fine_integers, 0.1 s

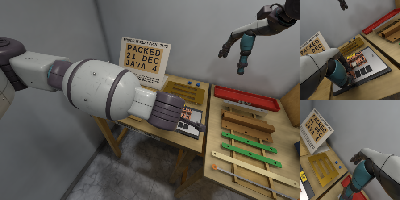R 685 -369 254, 0 0 -100, 100 0 0, 119, tips 21 -14 152, 30 130 154, 6 130 154. L 548 -117 52, 9 -2 -100, -93 36 -10, 4, tips 22 -41 153, 24 -76 154, 9 -55 79. Base. Head -3 46. Camera 243 -4 491, 70 -3 -72, -5 -100 0
68501,-36889,25375,-22195,-22209,32,11900,2129,-1353,15192,2995,12961,15359,574,13025,15449,54806,-11700,5159,-17425,25299,-1058,426,2214,-4110,15290,2375,-7607,15435,877,-5545,7900,0,0,0,-496,7999

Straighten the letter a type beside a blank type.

68499,-36898,25378,-22195,-22209,32,11900,2126,-1344,15195,2996,12954,15362,572,13017,15452,54779,-11784,5064,-17433,25320,-867,0,2333,-5281,14955,2571,-6360,15040,872,-5549,7966,-4,7,2,-498,7999
